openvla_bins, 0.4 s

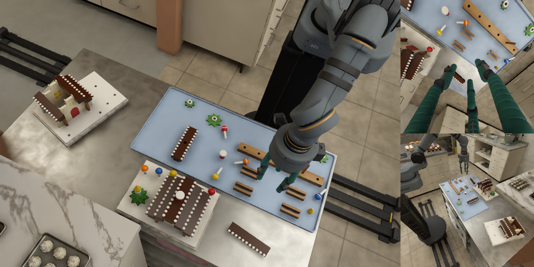R 199 119 914, -9 52 85, 57 -67 47, 56. Base. Camera 1008, 8 -52 -85

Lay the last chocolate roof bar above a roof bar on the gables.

128 128 128 128 128 128 112 128 142 128
